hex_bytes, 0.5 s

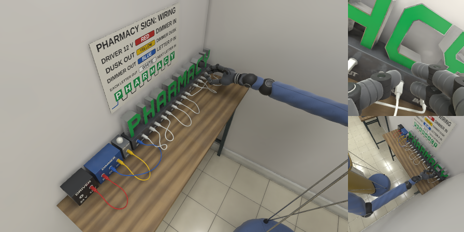R 221 690 1030, -74 26 62, 48 -44 76, 13, tips 0 -18 177, 15 17 178, -15 17 178. Base. Camera 1608, 1 72 69, 100 -1 0

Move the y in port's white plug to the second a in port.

65EA128907B57D5741EB2800800800800800800800800800800800800
